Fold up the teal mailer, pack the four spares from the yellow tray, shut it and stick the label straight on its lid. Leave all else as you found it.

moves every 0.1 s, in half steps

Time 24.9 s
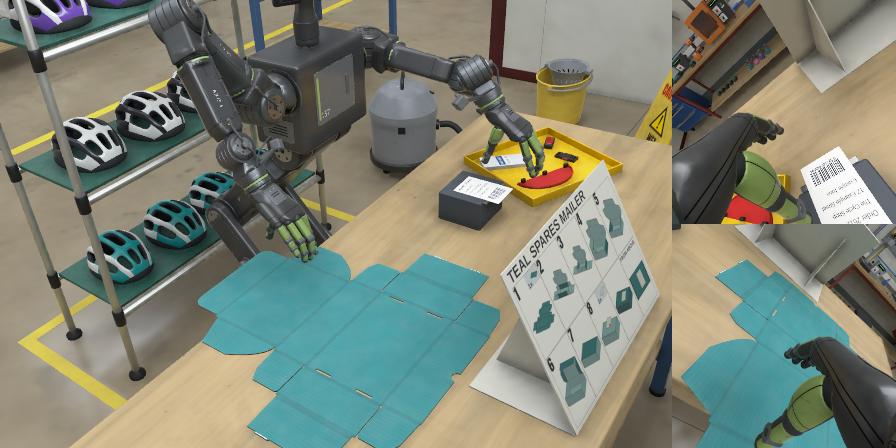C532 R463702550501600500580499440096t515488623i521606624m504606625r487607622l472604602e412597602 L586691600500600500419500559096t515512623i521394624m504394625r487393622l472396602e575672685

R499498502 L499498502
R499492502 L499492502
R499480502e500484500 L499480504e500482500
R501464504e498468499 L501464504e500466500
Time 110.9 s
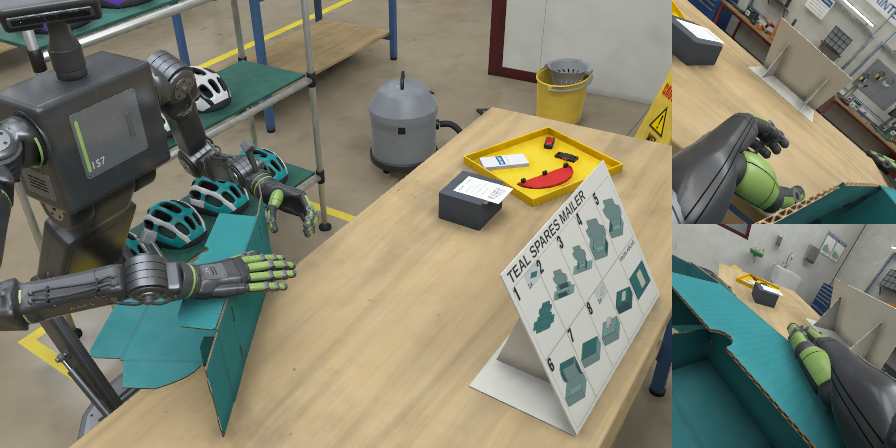C532 R444698504519591536589468533027t549606574i527643597m504653602r482647595l460623585e340667468 L463700562504526404400500496052t515487625i521419626m504421626r488420622l473418609e392709666

L538446501526506505500t501487498i500506499m500503499
L530440500531506507500t500499500i500501500m499500500
L523436500533506508500t500503500m500499500
L521434501534508506500
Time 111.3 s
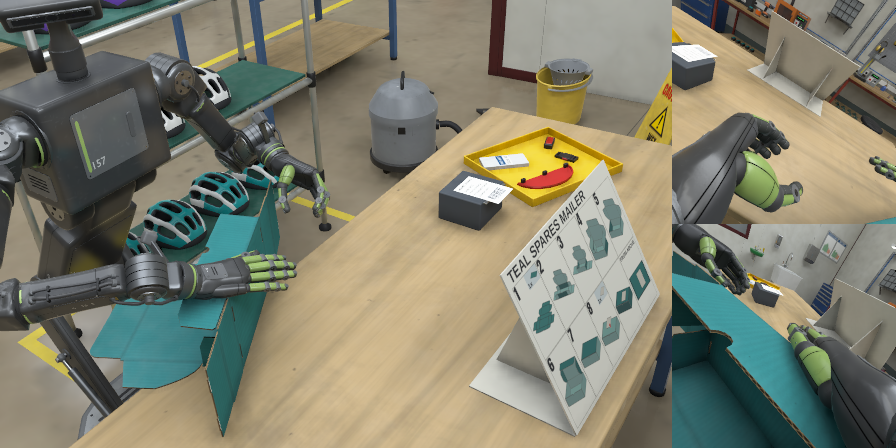C532 R444698504519591536589468533028t549606574i527643597m504653602r482647595l460623585e340667468 L470686562497548413400495501047t515484624i521421626m504421625r488420622l473418609e418705664

L518434502534508506500m500499500
L513438505534508506500
L501448503534508506500
L476468496533508508500
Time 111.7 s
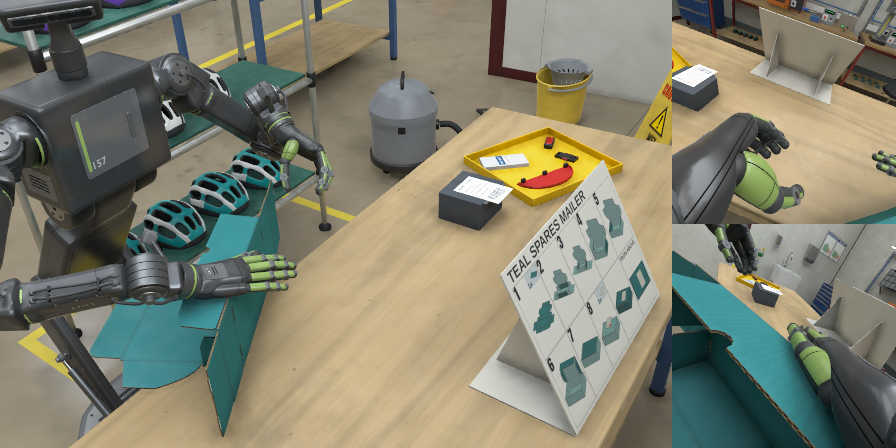C532 R444698504519591536589468533028t549606574i527643597m504653602r482647595l460623585e340667468 L471675563489569428401489504050t515486624i521421626m504421625r488420622l473418609e444694655

L455486490533508508500e566456440
L443496486534508506500e559452440
L443496486534508506500e556446439
L444494484533510508500e557432442
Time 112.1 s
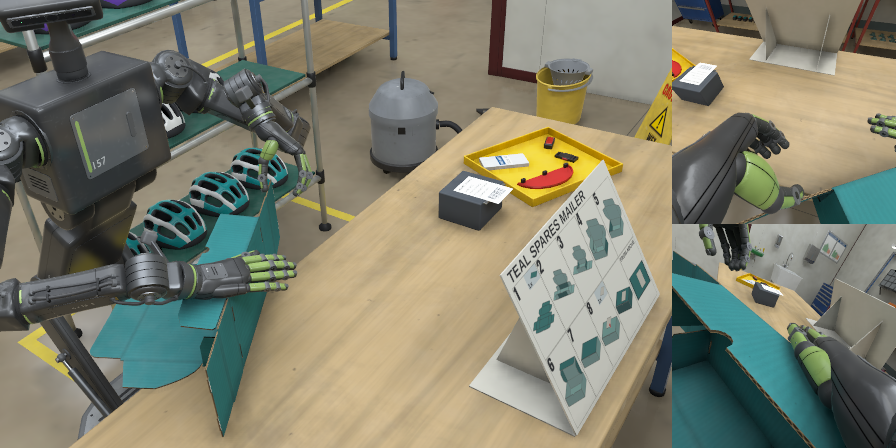C532 R444698504519591536589468533028t549606574i527643597m504653602r482647595l460623585e340667468 L459674561482584449402483507050t515486624i521421626m504421625r488420622l473418609e457683642

L444496484533510508500e562402456
L447502488533508508500e559386466
L456506493530506506500e541402468
Rt501500500 L473504497518504504500e520446479
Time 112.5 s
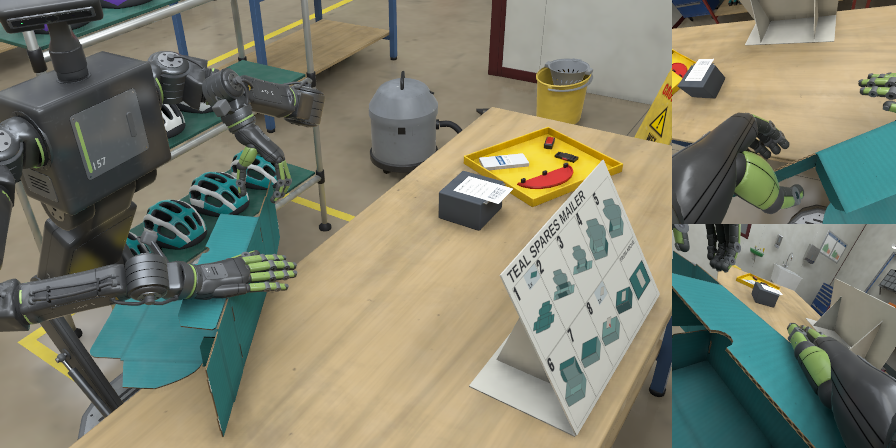C532 R444698504519591536589468533028t549606574i527643597m504653602r482647595l460623585e340667468 L449676559476592469403477507050t515486624i521421626m504421625r488420622l473418609e469662633

Le505482493
hold
Rt501500499
hold
Rt501499500
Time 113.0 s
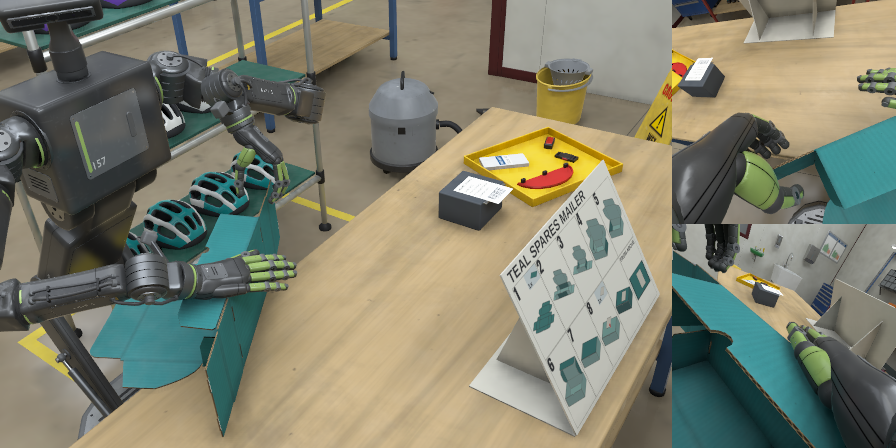C532 R444698504519591536589468533028t551605574i527643597m504653602r482647595l460623585e340667468 L448676559475592471403476507050t515486624i521421626m504421625r488420622l473418609e470660632

Rt502499500
L499500502
Rt501500500
hold
Rt499500501
hold
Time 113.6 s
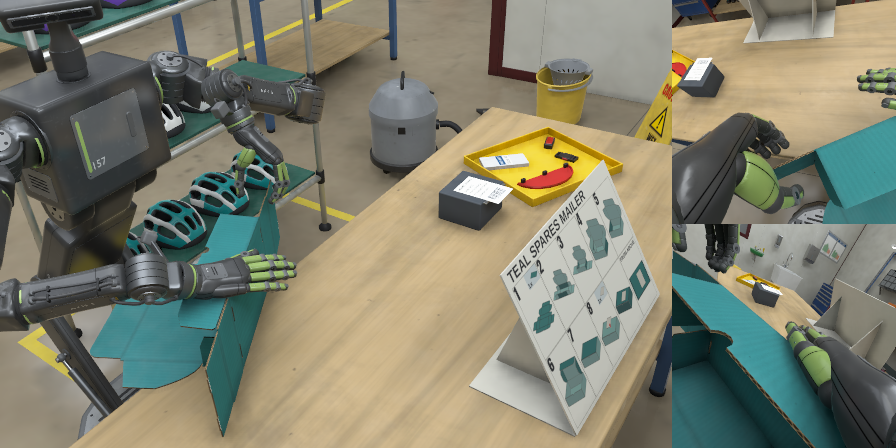C532 R444698504519591536589468533028t552605574i527643597m504653602r482647595l460623585e340667468 L448676559475592471403476507050t515486624i521421626m504421625r488420622l473418609e470660633

L503510503e500498513
L509528503500502500500e500494530
L512538502e501492534
L508538501e501490528
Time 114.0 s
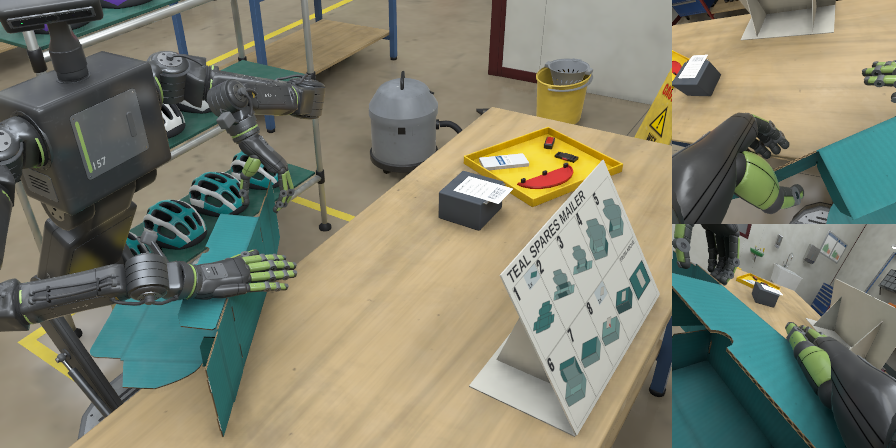C532 R444698504519591536589468533028t552605574i527643597m504653602r482647595l460623585e340667468 L450683559475592471403476508050t515486624i521421626m504421625r488420622l473418609e470659638

L504534501500502500500e499496521
L500528500e497506514
L497520501
hold
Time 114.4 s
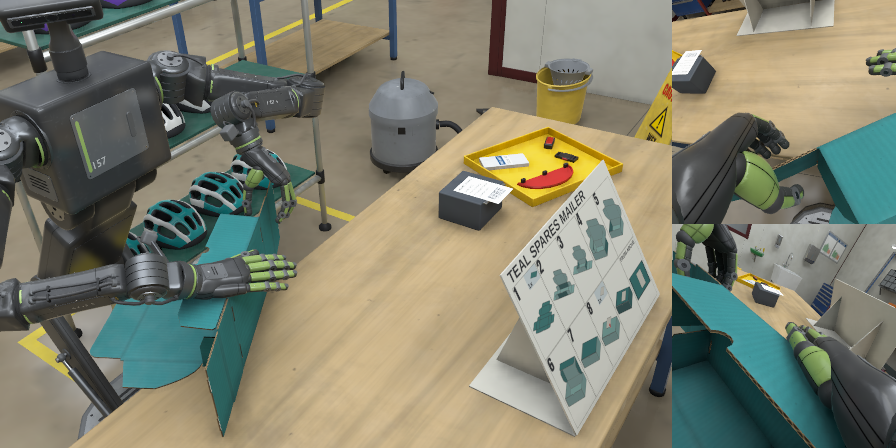C532 R444698504519591536589468533028t552605574i527643597m504653602r482647595l460623585e340667468 L450688559474592472403476509050t515486624i521421626m504421625r488420622l473418609e469659641

hold
Lt500499500i500501500m500501500r500501500l500501500
L499498502t500495500i500505500m500505500r500505500l500505500
Ll500505500
L499498502t500495500i500506500m500505500r500505500l500505500
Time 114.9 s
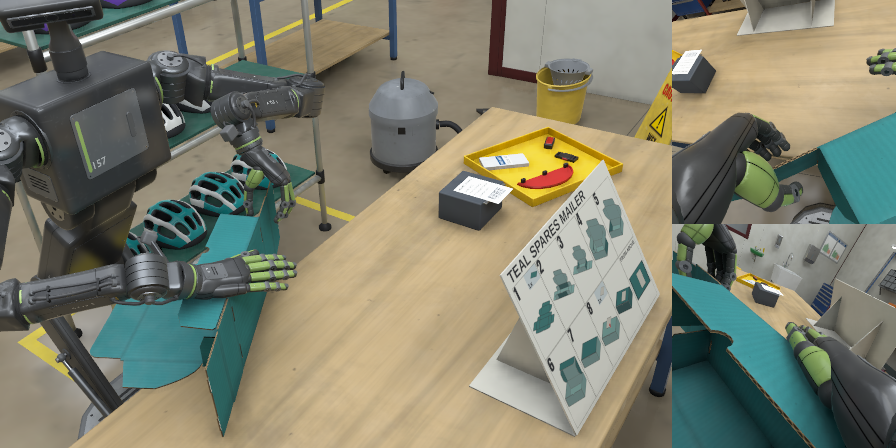C532 R444698504519591536589468533028t552605574i527643597m504653602r482647595l460623585e340667468 L450688559474592472403476509042t515482624i521425626m504425625r488424622l473422609e469659641

Lt500496500i500506500m500505500r500505500l500505500
Lt500496500i500506500m500505500r500505500l500505500
Rt500500499 Lt500496500i500506500m500505500r500505500l500505500
Lt500496500i500506500m500505500r500505500l500505500
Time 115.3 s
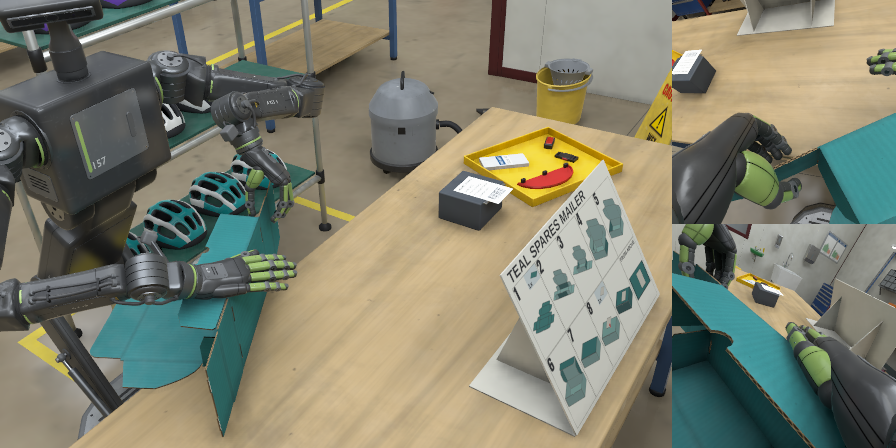C532 R444698504519591536589468533028t551605574i527643597m504653602r482647595l460623585e340667468 L450688559474592472403476509031t515477624i521432626m504431625r488430622l473428609e469659641

Lt500496500i500506500m500505500r500505500l500505500
Lt500495500i500506500m500505500r500505500l500505500
Lt500495500i500506500m500505500r500505500l500505500
Rt501500501 Lt500495500i500506500m500505500r500505500l500505500
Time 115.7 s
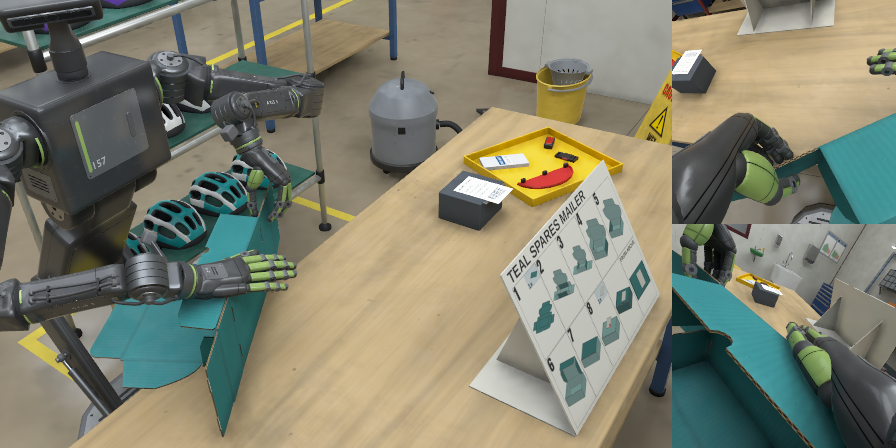C532 R444698504519591536589468533028t551605574i527643597m504653602r482647595l460623585e340667468 L450688559474592472403476509020t515473625i521439626m504436625r488435622l472434609e469659641

Lt500495500i500507500m500505500r500505500l500505500
Rt500500501 Lt500495500i500507500m500505500r500505500l500505500
Rt498500500 Lt500495500i500507500m500506500r500505500l500505500
Rt498500500 Lt500495500i500504499m500506500r500505500l500505500
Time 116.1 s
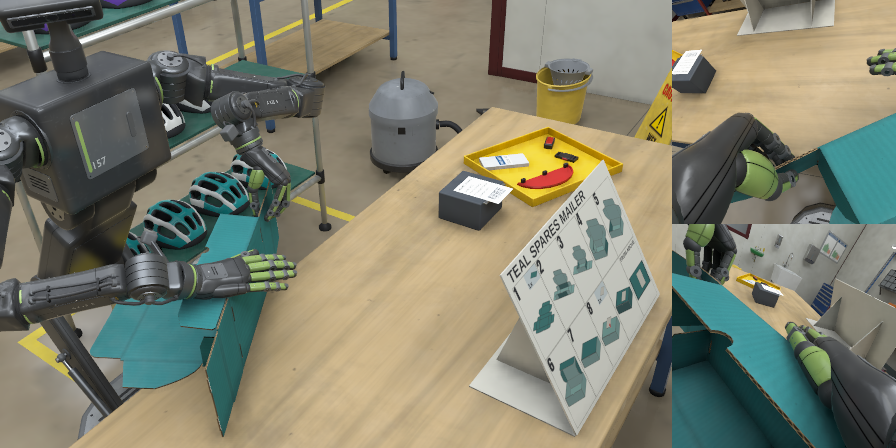C532 R444698504519591536589468533028t552605574i527643597m504653602r482647595l460623585e340667468 L450688559474592472403476509006t515466625i521446626m504443626r488442622l472441609e469659641

Rt498500500 Lt500495500i500502499m500506500r500505500l500505500
Rt498501500 Lt499495500m500505500r500505500l500505500
Lt500499499i500502499m500501499r500507500l500506500
Lt500495498i500505499m500501499r500507500l500507500
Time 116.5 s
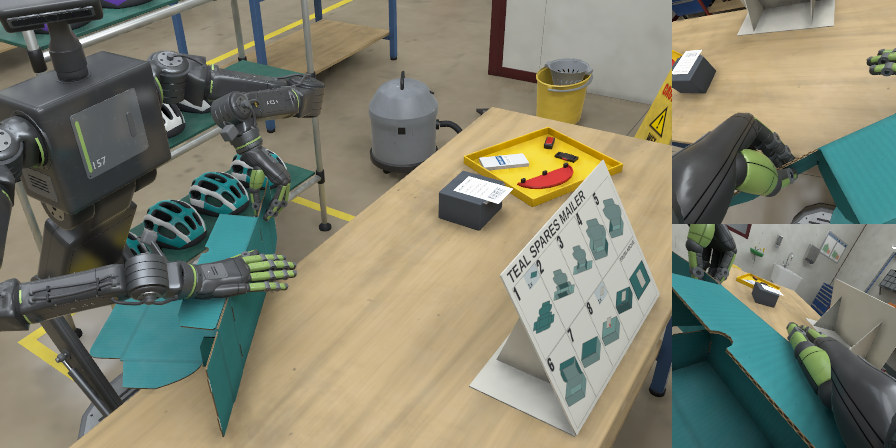C532 R444698504519591536589468533028t550606574i527643597m504653602r482647595l460623585e340667468 L450688559474592472403476509002t515464625i521447626m504447626r487447622l472446609e469659641

Lt501490496i500507498m500502498r500502499
Lt501487496i500507498m500503499r500503499
Rt500499500
Lr501502499
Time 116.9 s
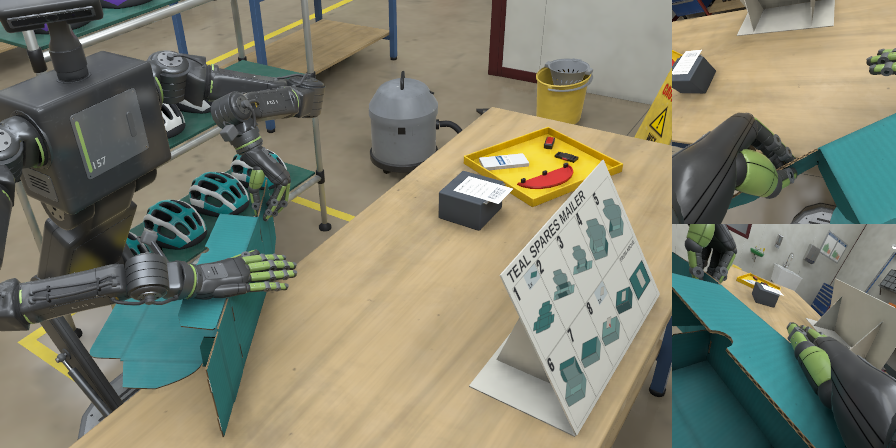C532 R444698504519591536589468533028t549606574i527643597m504653602r482647595l460623585e340667468 L450688559474592472403476509000t515464624i522449626m504448625r487449623l472451609e469659641

Rt502499500 L499496502r501503499
Rt502500501
hold
L499498504
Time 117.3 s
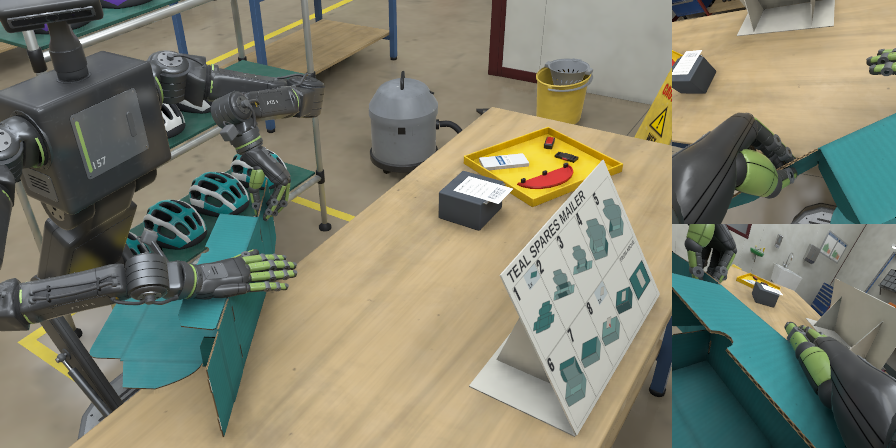C532 R444698504519591536589468533028t553605575i527643597m504653602r482647595l460623585e340667468 L450688559474592472403476509000t515463624i522449626m504448625r487449623l472451609e469659641

Rt499500500
Rt498500500
hold
Rt501499500
Rt503499500 L508496503500502500500
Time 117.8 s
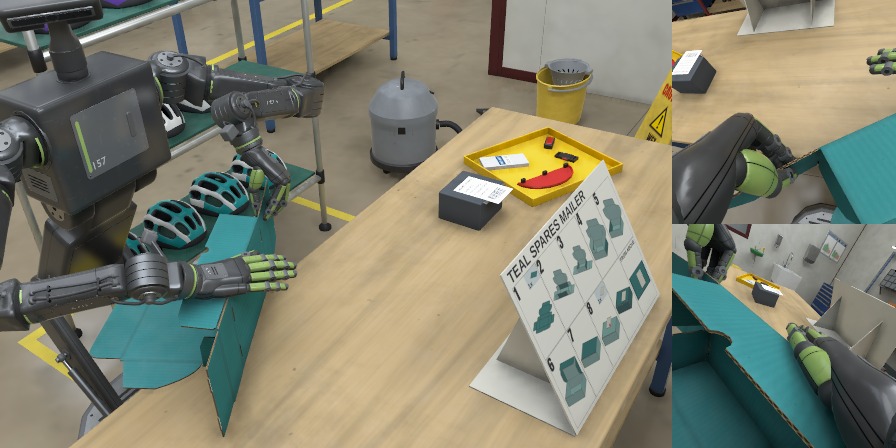C532 R444698504519591536589468533028t550605575i527643597m504653602r482647595l460623585e340667468 L450688559474592472403476509000t516464624i522449626m504448625r487449623l472451609e469659641

L520496503500508500500
Rt501500500 L535496502498514499500
L551494501498518499500r501504498
Rt499500500 L558494497500522500500
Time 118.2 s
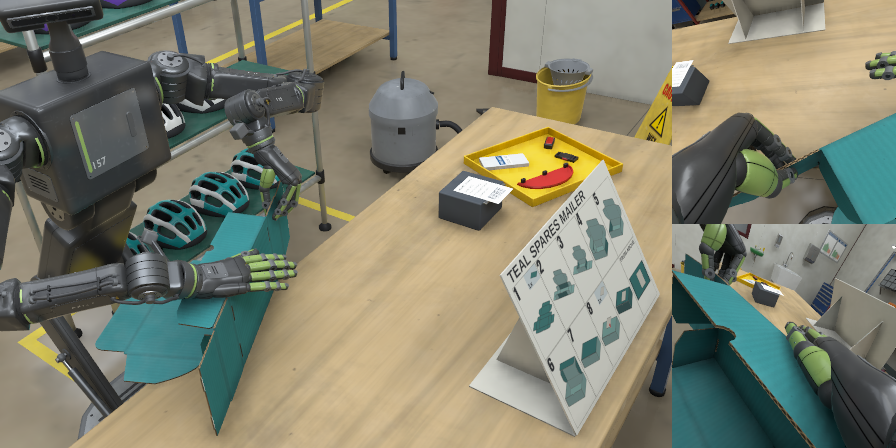C532 R444698504519591536589469533028t552605574i527643597m504653602r482647595l460623585e340667468 L457688559472592474405476519000t516464625i522450626m504448625r487449623l472451609e469658647

Rt499500500 L562494492500522500500
L562492488500522500500
L558492487500522500500
Rt500500501 L557496484498522499500i499505498
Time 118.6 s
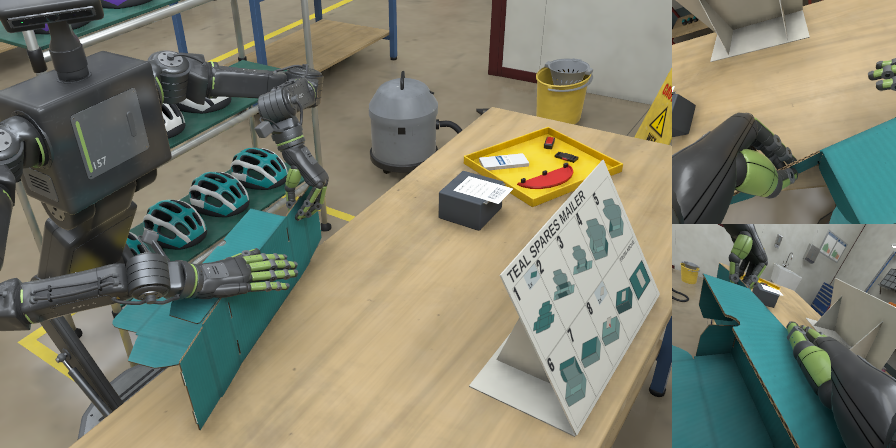C532 R445698504519591536589468533028t551606573i527643597m504653602r482647595l460623585e340667468 L468688557468592479409476534000t516464625i522450625m504448625r488449623l472451609e468656649

L558498480498522499500l501500500
Rt500499502 L559498476500522500500
L560496475500522500500i499504498
L552496478498520499500
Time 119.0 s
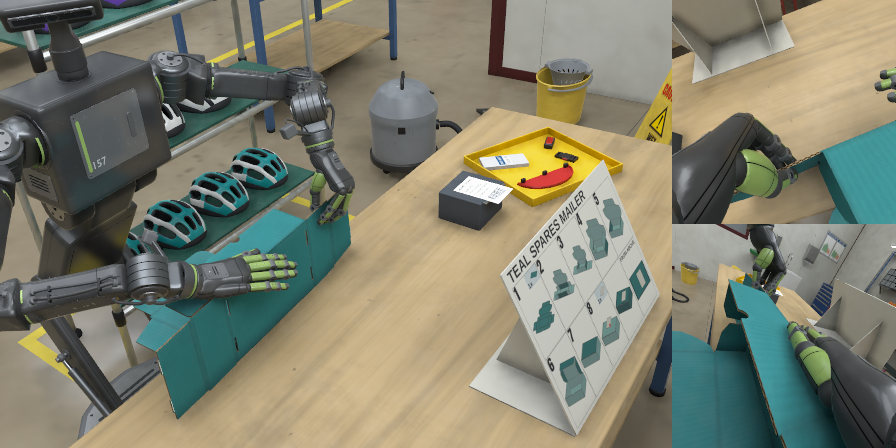C532 R444698505519591537589468533027t550606573i527643597m504653602r482647595l460623585e340667468 L482688551464592486418475551000t516464625i521451625m504448625r488449623l473451609e469656645

Rt499499503 L541496485499514497500l500501500
L526496492501508498500
Li500503499e503490497
Rt502497503
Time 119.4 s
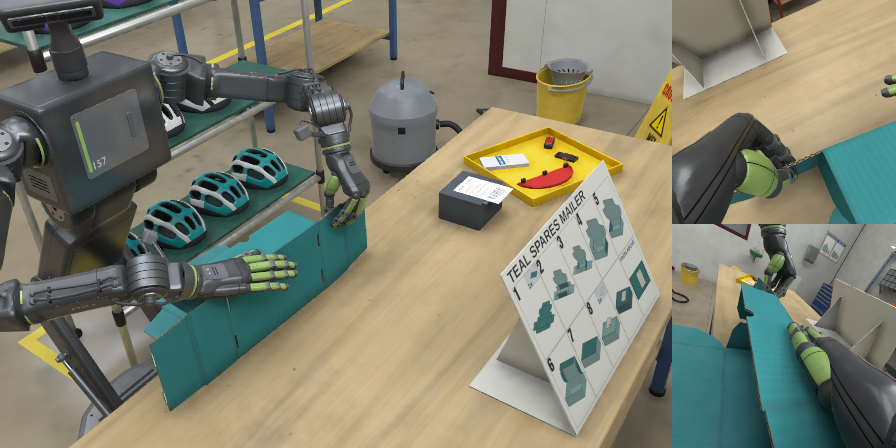C532 R444698504519591537589468533027t549607573i527643597m504653602r482647595l460623585e340668468 L487688549463592489422476558000t516464625i521450625m504448625r488449622l472451610e470655642

Rt502497503
Rt503496503 Ll499500500
R497500501t503497503
R498492506t502498503
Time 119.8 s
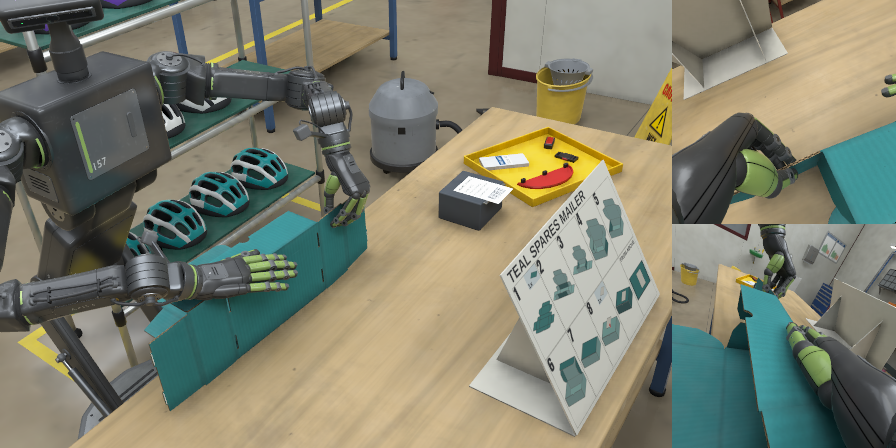C532 R444698504519591537589468533029t551605574i527643597m504653602r482647595l460623585e340668468 L487688549463592489422476558000t516464625i521450625m504448625r488449622l472451610e470655642

R510490519t502498503e517490500 Ll500500499
R525494537497500501500t500499502
R536498549t499500501
R537500551497500501500 Lr500505497l501500500
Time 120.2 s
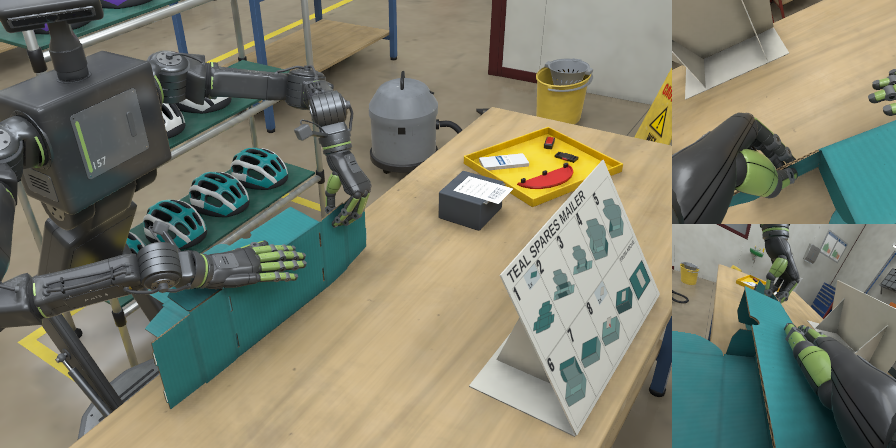C532 R449697511519591536589469533029t552604576i527643597m504653602r482647595l460623585e346667469 L488688549464592489422476557000t515464625i521450625m504448625r488449622l472451609e470655642

R537500551t499500500
R538500554496500501500
R532504547
R522508533497500501500
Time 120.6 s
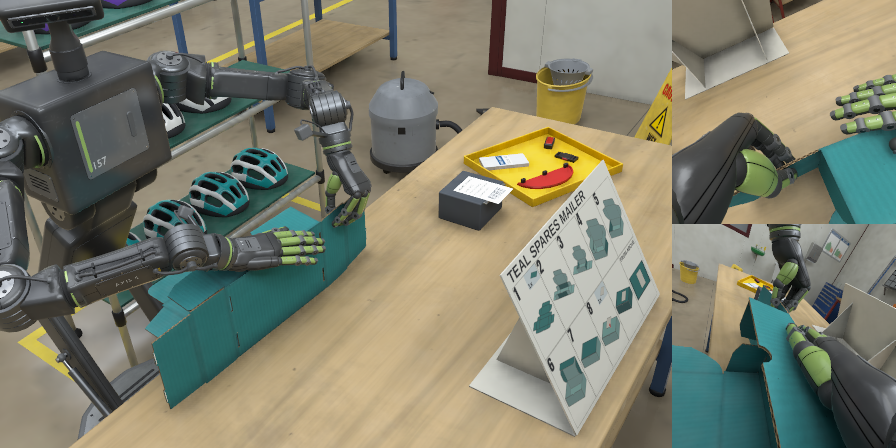C532 R457697521518592535589469533029t551605575i527643597m504653602r482647595l460623585e356667472 L488688549464592489422476557000t515464625i521450625m504448625r487449622l473451609e470655642

R510514519t500500501i500501499
R502518507t500500501
R497516503i501499500
R497514503t499499501
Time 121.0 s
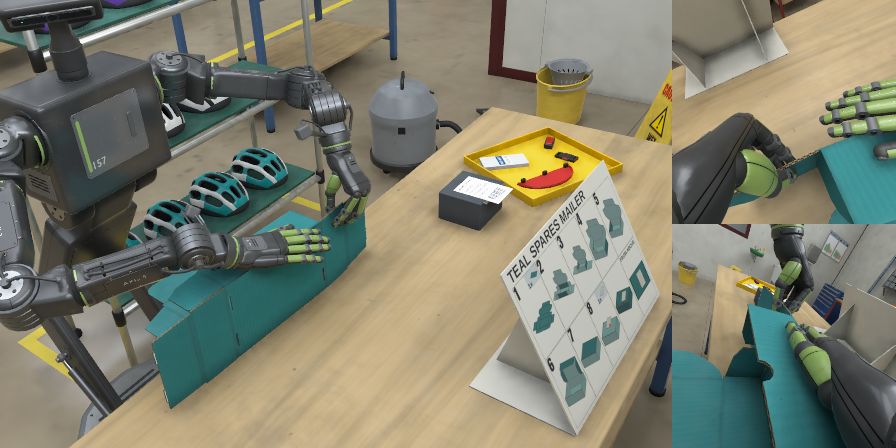C532 R459698524519591536589468533029t552605573i526646594m504653602r482647595l460623585e358669474 L488688549464592489422476557000t515464625i521450625m504448625r487449622l473451609e470655642

Rt498499502i501498502
Rt497499503i501499502
Ri500500501 Lt502488496
Ri500498502 Lt501494498i500502499m500501499r501502499
R495510502497498508500i500498502 L500496500t500501500i500499500m500499500r500499500
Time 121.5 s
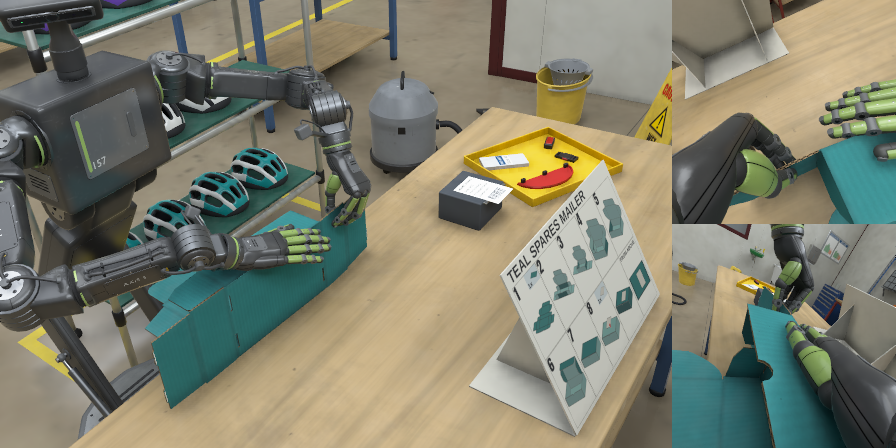C532 R460698524519591536589468533029t553605573i527645595m504653602r482647595l460623585e358669474 L488688549464592489422476557000t515464625i521450625m504448625r487449622l473451609e470655642

R494510504499498508500t496499504i500498502 Lt500502500i500497500m500497500r500498500l500497500
R494510504501500509500i500498502 L501494503t500504500i500495500m500495500r500495500l500496500
L499478504500500500500t500510499i500486500m500487500r500486500l499485500
L499456504t501523499i500477501m500479500r499475500l499474501
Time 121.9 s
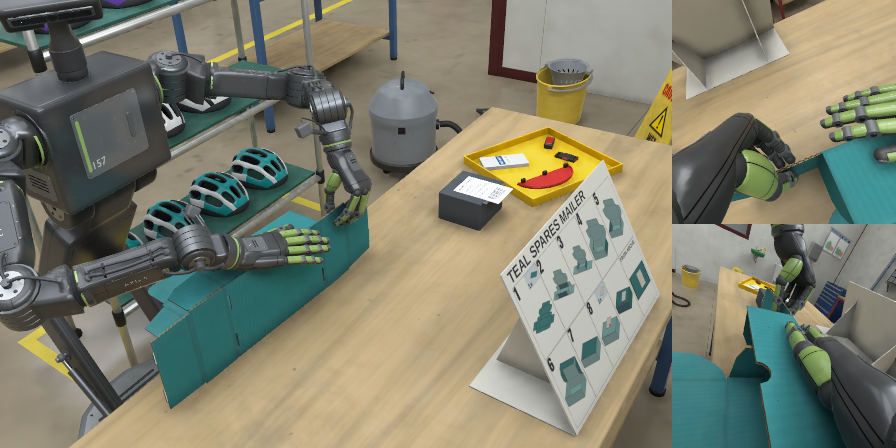C532 R459698524517591538590470532028t553605574i527643597m504653602r482647595l460623585e358669474 L488686549464592489422476557010t515469625i521445625m504443625r487443622l473446609e470654642

Ri500498503 L509446505496500501500t500524500i500473501m500475501r500473500l499470501
L525450509490498503500t500516500i500479500m500481500r501481499l500481500
L550464515482496504500t500506500m500488500r501490499l501490499
Ri501499501 L573480522473496505500l501494499
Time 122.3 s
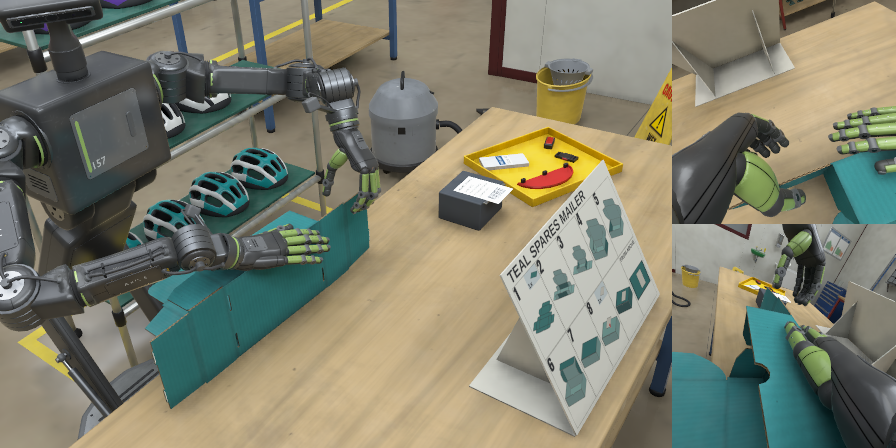C532 R459698524517591538590470533029t553604574i527643597m504653602r482647595l460623585e358669474 L494676551462591481421480558059t515491624i521417625m504418625r487417621l472418610e471651644

L588492527468496508500
L592496526466496507500
L576508525464494506500
L549524524466494507500
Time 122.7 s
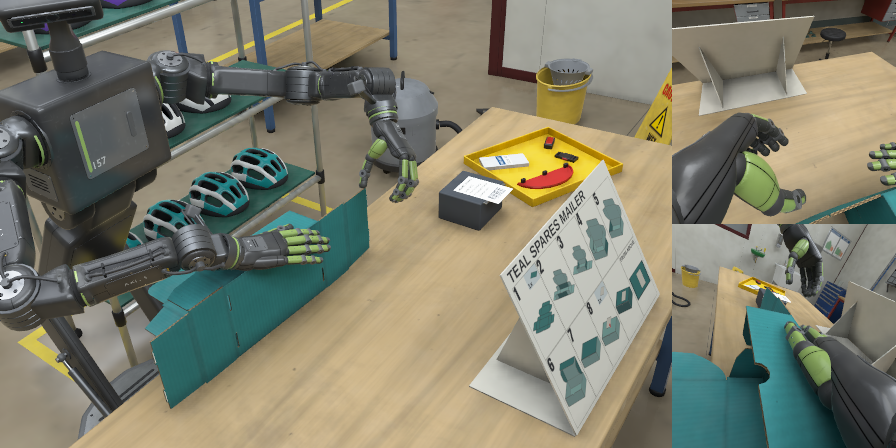C532 R459698524517591538590470533029t553604574i527643597m504653602r482647595l460623585e358669474 L513675555458580457420490560060t515491624i521416625m504415625r487415621l473413609e469656649

L530538523468494506500
L521548520468494506500
L514566515477496505500
Ri500500501 L506586506
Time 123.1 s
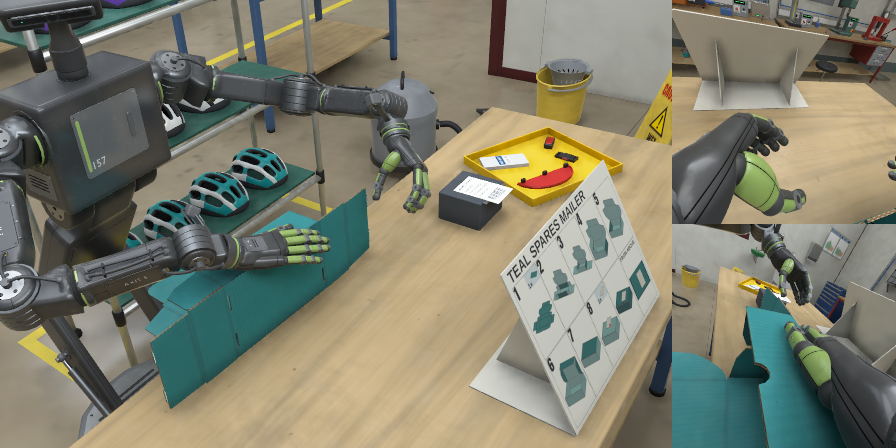C532 R459698524517591538590470533029t553604574i527643597m504653602r482647595l460623585e358669474 L518684559457568441418499558060t515491624i521416625m504415625r487415621l473413609e464666653

L500570500498500499500
Ri500500501 L498530499
Ri500499501
Ri500498502 L497498501
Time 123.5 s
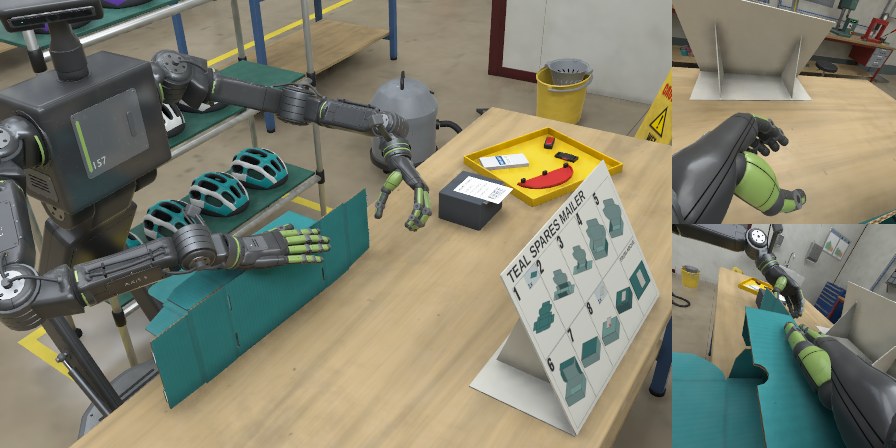C532 R459698525517591538590470533030t553604575i527645595m504653602r482647595l460623585e358669474 L518695559457567439418500558060t515491624i521416625m504415625r487415621l473413609e463670653

hold
R498512499497500508500i500498502 L483500511497496501500
R499512497500500511500 L459504526497490503500e478496562
R499510497500500511500t495501501i500498502 L445506540494486504500e469490582
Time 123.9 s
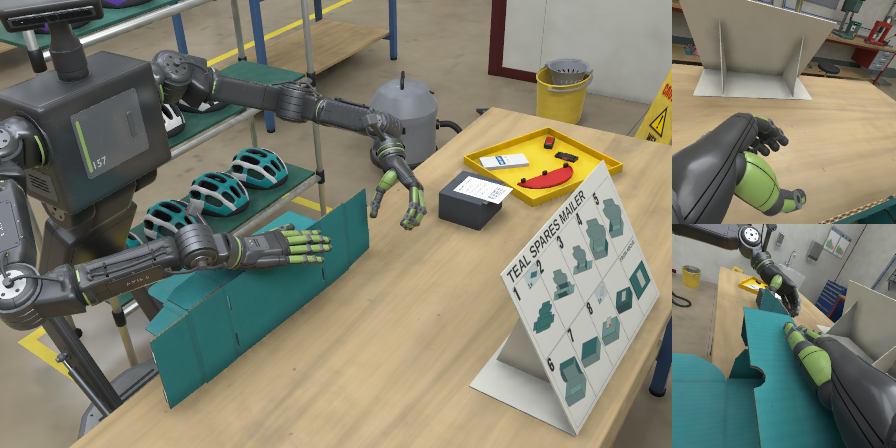C532 R459698524516591539590470532030t554604575i527644597m504653602r482647595l460623585e359669474 L516696561458566438417500556060t515491624i521416625m504415625r487415621l473413609e460669659

R501510498501500509500t495501501i500499500 L445506546492482504500e464484585
R501510498501500509500 L446508545490480505500e463474580
Rt495501501 L442508539487480506500
R497508497i501501497 L441508530487482506500t499501500
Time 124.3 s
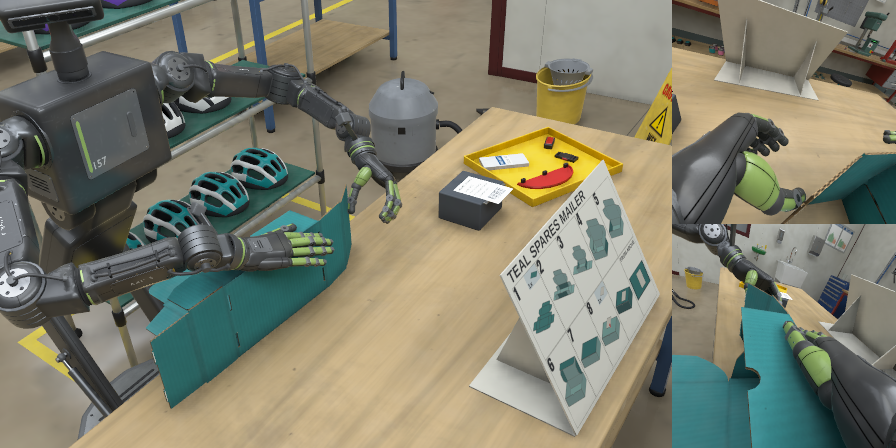C532 R460698524512590541591473532028t555604574i526641600m504653602r482647595l460623585e361669475 L503698571467559426409501541059t516489624i521416625m504415625r487415621l473413609e452663678

Ri502501496 L445506519487482506500t499502500
Ri502502495 L447508511487484506500
Ri502503494 L450506510488486504500t499504500e472502526
Ri500502498 L451506508488488504500t499505500e462530525
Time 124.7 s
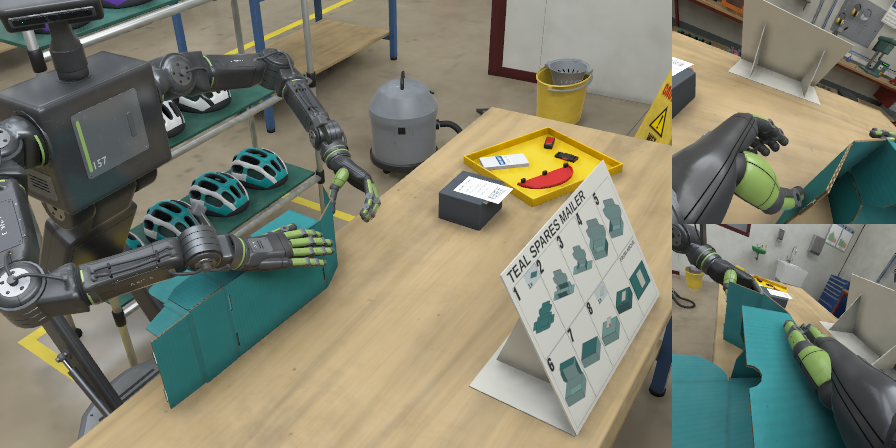C532 R460698524512590541591474532029t556604573i528643596m504653602r482647595l460623585e361668475 L492699574475551418404501529057t515488624i521416625m504415625r487415621l473413609e446658686

Ri499499502 L453506507488488504500e454544522
Rt494500503 L468504508492490504500t499506500e460540516
Rt496499504i499500501 L485502505t499506500e480520508
Ri500501500 Lt499506500e496506501
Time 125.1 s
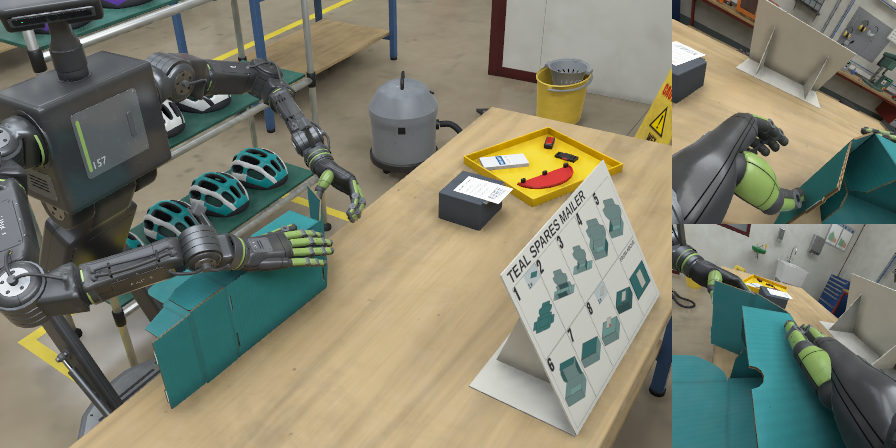C532 R460698524512590541591474532028t555605573i527642597m504653602r482647595l460623585e361669475 L486700576479545413403500523059t515489624i521416625m504415625r487415621l473413609e438666690

hold
Rt496499504 L500498500500498500500
L498498499t500504499
Rt494500504
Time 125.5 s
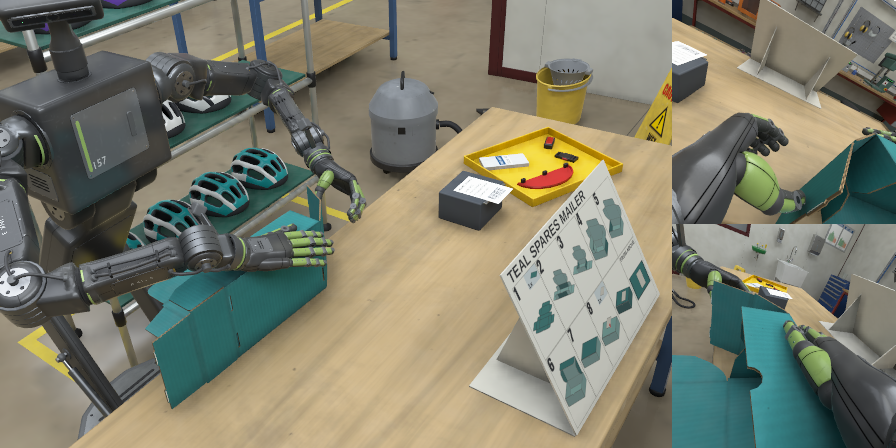C532 R460698524512590541591474532029t555604574i527644597m504653602r482647595l460623585e361668475 L486700576480545413403500522061t514492625i521416625m504415625r487415621l473413609e438666690

hold
Rt495499504 L480500495496498501500
R497508497501500503500 L455506488487492502500t501502500
R499508497503500503500 L439512487480486503500
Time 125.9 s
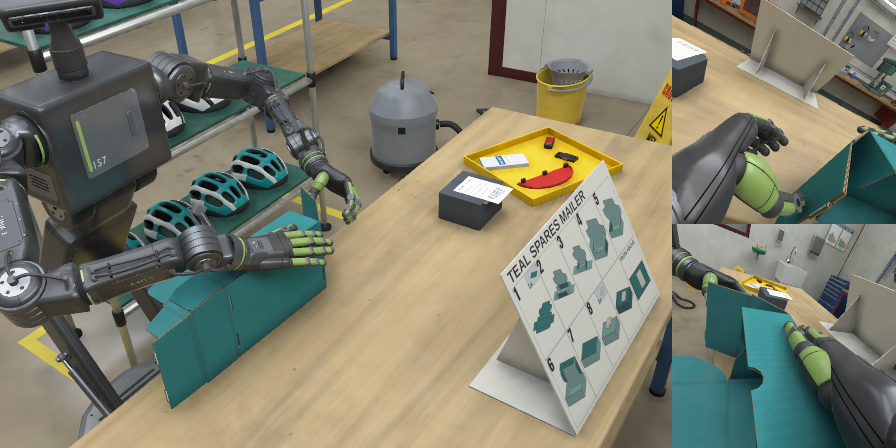C532 R460698524512590542591473532029t555604574i527644597m504653602r482647595l460623585e361669475 L482701575482541411402500520063t514493624i521416625m504415625r487415621l473413609e432674689

R498508499503500503500 L434514489480484503500t501500501
R496506499503500503500 L438512484482484502500
R498504499503500503500t496499503 L445510474485486501500t500500501e407580458
R499504497503500503500 L449508465485490501500t500499500e416568449
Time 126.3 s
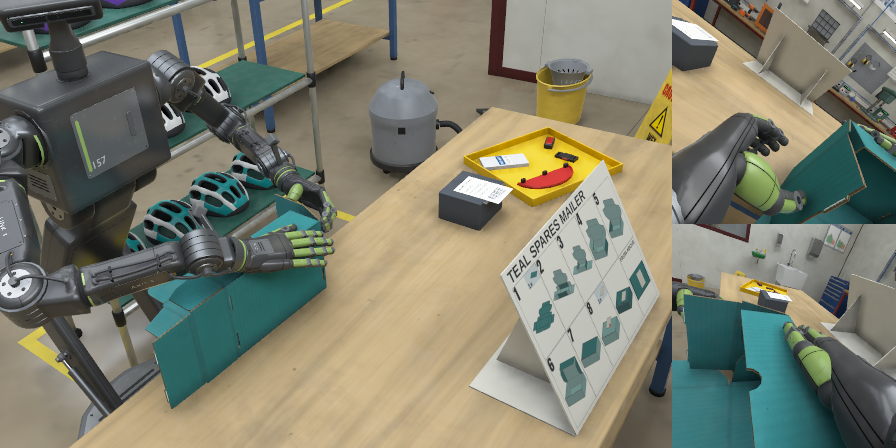C532 R460698525511588545591473531030t555603575i527644597m504653602r482647595l460623585e361670476 L469703571492528404400501508062t515492625i521416625m504415625r487415621l473413609e409695683

Rt497500502 L450508457487490502500e417562441
Rt498500502 L461506465489492500500e435544449
Rt498500501 L481500483e468518476
Rt495501501
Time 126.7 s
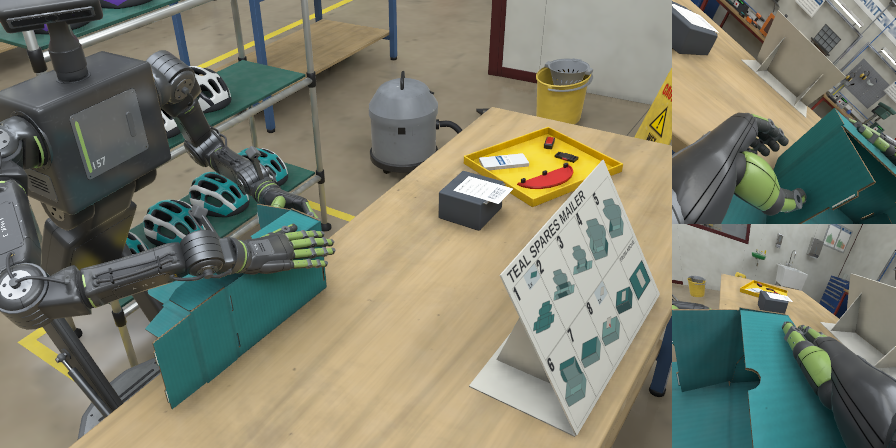C532 R460698525511588546591473531030t556603576i527644597m504653602r482647595l460623585e361670476 L462704564497520402400500503060t516490624i521416625m504415625r487415621l473413609e396705673

hold
Rt497500501
R496504499501502503500t497500501
R494502498504502508500
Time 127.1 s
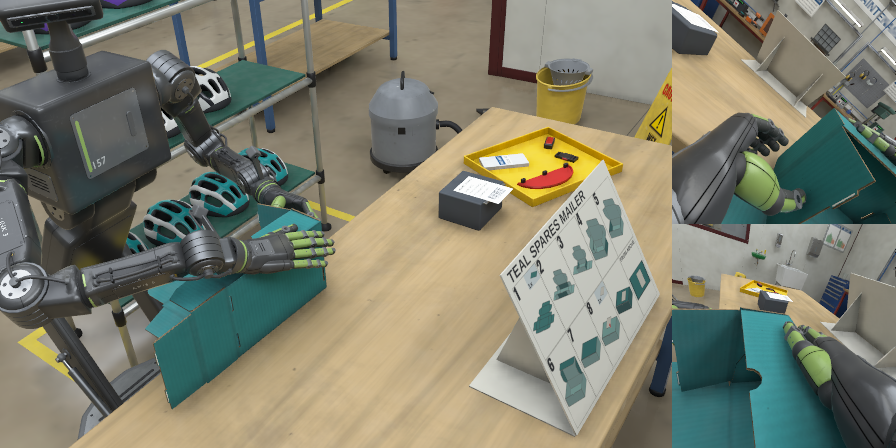C532 R460698525511588546591473531030t555603575i527644597m504653602r482647595l460623585e361670476 L462704564497520402400500503060t515491624i521416625m504415625r487415621l473413609e396704673

R494502500507500511500t499500501 Lt499501500
R494500500507500509500t499500501
R494500500507500509500
R494498500509500510500t498500501
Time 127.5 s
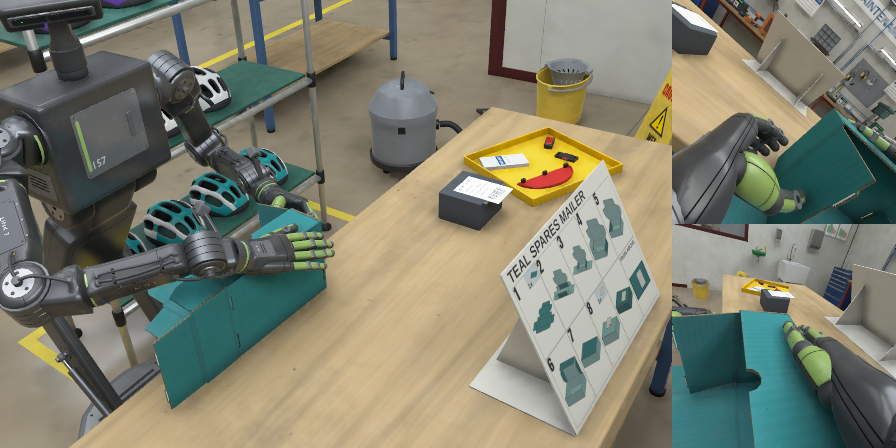C532 R459698525505586550593477529030t556603575i527644597m504653602r482647595l460623585e362669476 L462704564497520402400500503060t515491624i521416625m504415625r487415621l473413609e396704673

R494498500507500509500e503494499
hold
hold
hold
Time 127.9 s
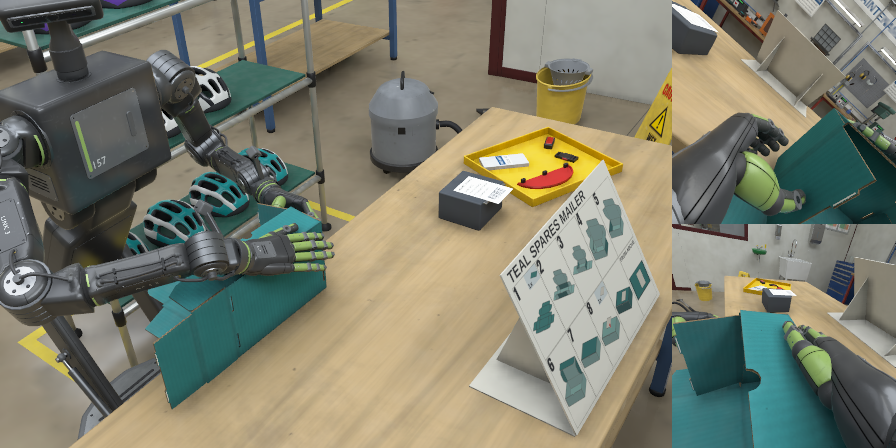C532 R459698526501585553594481528030t556603574i527644597m504653602r482647595l460623585e363669476 L462704564497520402400500503060t515491624i521416625m504415625r487415621l473413609e396704673

Rt498500500 L497500501e507498505
Le519492513
Le529486519
Rt494502501 Le534482518
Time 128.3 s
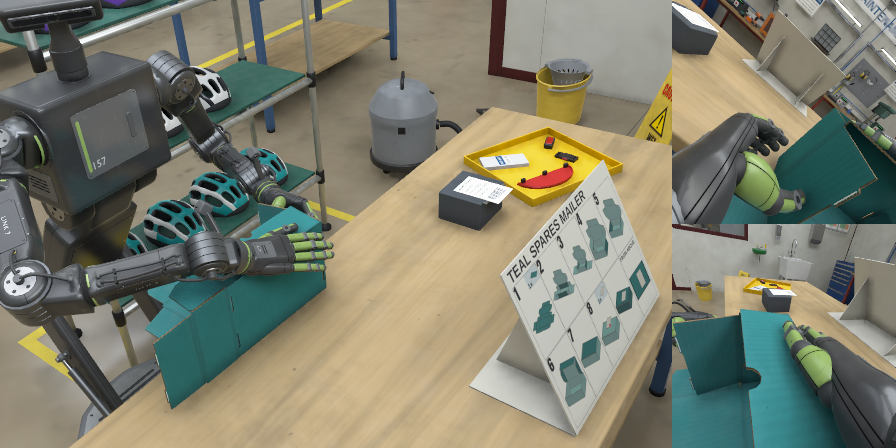C532 R459698526501585553594481529030t556603574i527644597m504653602r482647595l460623585e363669476 L462705564497521402400500503060t515491624i521416625m504415625r487415621l473413609e400703676

Le534482518
Rt495502501 Lt501500500e534480516
R496502499t498500501 Le535480515
Rt497500501 Le537478515
